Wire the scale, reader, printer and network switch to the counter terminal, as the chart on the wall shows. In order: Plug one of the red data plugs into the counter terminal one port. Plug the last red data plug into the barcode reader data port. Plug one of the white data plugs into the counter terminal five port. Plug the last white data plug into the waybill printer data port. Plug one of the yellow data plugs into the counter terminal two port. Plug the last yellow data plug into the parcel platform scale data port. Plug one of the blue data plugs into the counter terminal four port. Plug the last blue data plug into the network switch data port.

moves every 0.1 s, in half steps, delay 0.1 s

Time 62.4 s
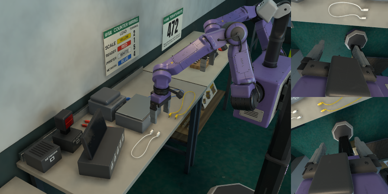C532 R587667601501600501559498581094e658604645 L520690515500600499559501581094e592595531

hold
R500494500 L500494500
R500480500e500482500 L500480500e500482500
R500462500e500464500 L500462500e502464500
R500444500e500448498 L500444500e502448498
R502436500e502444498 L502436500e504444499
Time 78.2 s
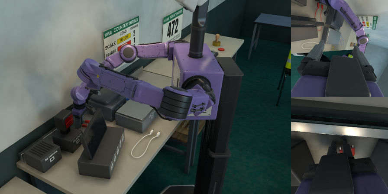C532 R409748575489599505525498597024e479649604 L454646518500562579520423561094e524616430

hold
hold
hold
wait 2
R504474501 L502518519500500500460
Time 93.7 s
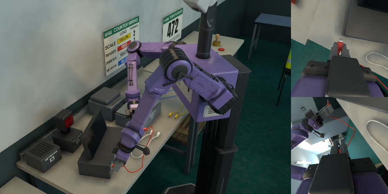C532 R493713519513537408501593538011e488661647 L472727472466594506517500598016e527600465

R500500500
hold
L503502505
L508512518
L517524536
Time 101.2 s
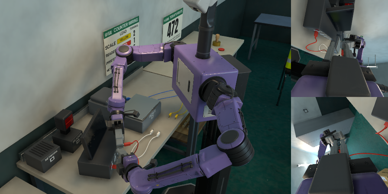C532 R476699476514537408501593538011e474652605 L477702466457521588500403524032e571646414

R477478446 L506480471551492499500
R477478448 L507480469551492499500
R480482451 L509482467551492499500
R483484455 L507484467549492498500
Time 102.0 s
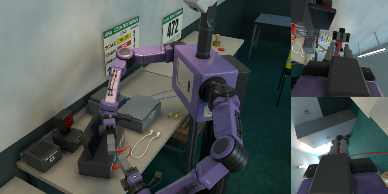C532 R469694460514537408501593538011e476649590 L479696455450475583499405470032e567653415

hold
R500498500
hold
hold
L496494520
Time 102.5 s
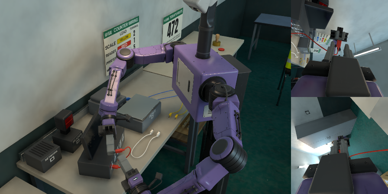C532 R469694460513537408501593538011e476649589 L479696454449470581499406465032e567654415

L493488540
L491480553
L488480555
L492484539
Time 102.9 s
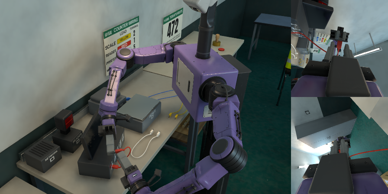C532 R469694459513537408501593538011e476649589 L478694459449470581499407464032e567653415

hold
hold
hold
hold
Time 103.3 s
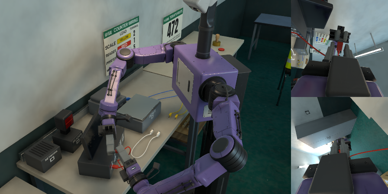C532 R469694460513537408501593538011e476649589 L477692464449470581499406465032e567653415

L500500500500500500468
hold
hold
hold
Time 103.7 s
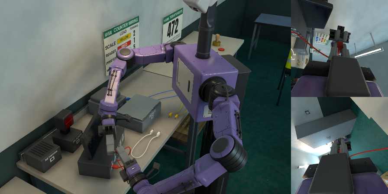C532 R469694460513537408501593538011e476649589 L477692464449470581499406465016e567653415

hold
hold
R500500500500500500514
R500500500500500500509
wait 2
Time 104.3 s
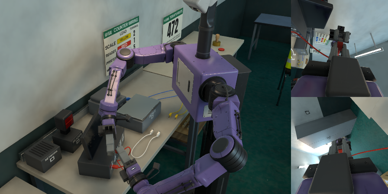C532 R469694459513537408501593538020e476649589 L477692464449470581499406465016e567653415

R500496510
R496490526
R491482549502498502500 L501500496495502503500
R485474568505494507500 L499498485488508508500
R479472577508490512500 L497498475479512514500
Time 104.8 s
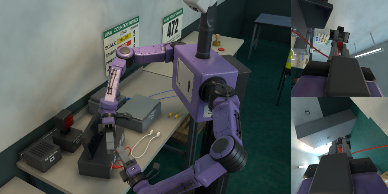C532 R469693463513538408500592538020e475648592 L477692463449470581499406465016e567653415

R475476570513484517500 L497498465470518518500
R473482560514482519500 L499498457465520521500
R473484549518478520500 L498500453462522523500
R472486545518478522500 L496502450462524525500
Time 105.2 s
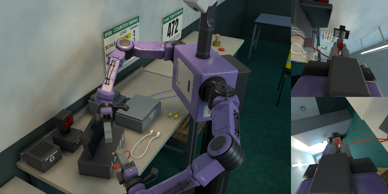C532 R465689474516544411490590542020e474640600 L477692458458478588505402479016e564652415

R472488545518478522500 L492502453460524524500
R471490547518478522500 L488502459460524524500
R471490547518478522500 L485504466460522524500
R471490547520478523500e505472503 L481508475460522522500
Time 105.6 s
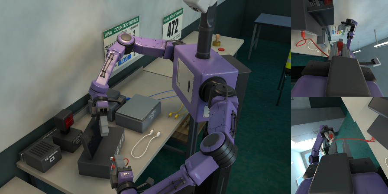C532 R460687481520554418474583549020e475633602 L476693450472494596517401499016e558650417

R472490545520478523500 L478510481462522523500
R469488547518478522500 L474512488462524523500
R469488547518478522500 L473514494460524524500
R469488547517478524500 L469514501460524524500
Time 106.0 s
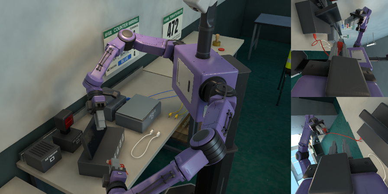C532 R456685489522565427458574553020e476629603 L473694447484512598530406516016e550649419

R471488547517478524500 L466516507460522524500
R469488547517480524500 L465516509460522524500
R469490547518480522500 L461520512460522524500
R467490546518478522500 L458520513460522524500
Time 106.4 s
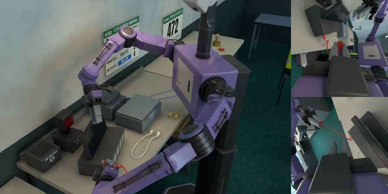C532 R451683496521574436442562553020e477625604 L467697447494532595546417531016e542646423

R467490546518478522500 L456522515462522525500
R467488548520478523500 L453522518462522525500
R465486548520480523500 L453522520460522524500
R467486546520480523500 L450520522460522524500
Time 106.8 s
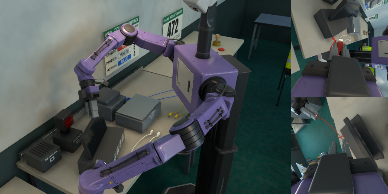C532 R446681504519582446429549550020e479622603 L461700449500551586561431540016e534644428

R467486546518478522500 L450520524460522524500
R469486547518478522500e505488503 L449522526460522524500
R469488549518478522500 L447522527460522524500
R467486548517480524500 L445520527460522524500
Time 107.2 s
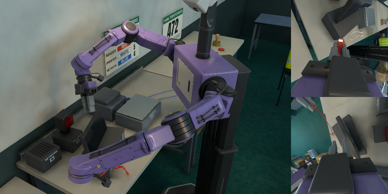C532 R440679511514589457418535546020e480619603 L453704453502569573574450545016e528641434

R467486548517478524500 L443522527460522524500
R467486546518478522500 L442520524460522524500
R467486546518478522500 L442520524460522524500
R468486544518480522500 L442520522460522524500
